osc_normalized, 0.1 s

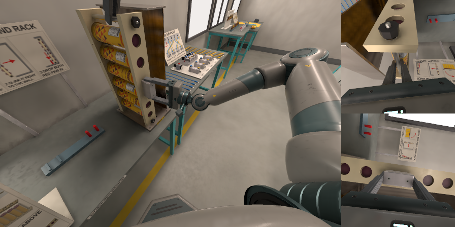R 617 -8 298, 58 81 0, 0 -1 100, 90. L 716 86 555, 58 37 -73, -68 71 -19, 16. Base. Camera 135 -18 625, 66 -14 -73, -21 -98 0

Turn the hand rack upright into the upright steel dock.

[0.000, 0.000, 0.000, 0.000, 0.000, 0.000, -0.25, 0.002, 0.000, -0.001, 0.000, 0.000, 0.000, 1.00, 0.000, 0.000, 0.000]
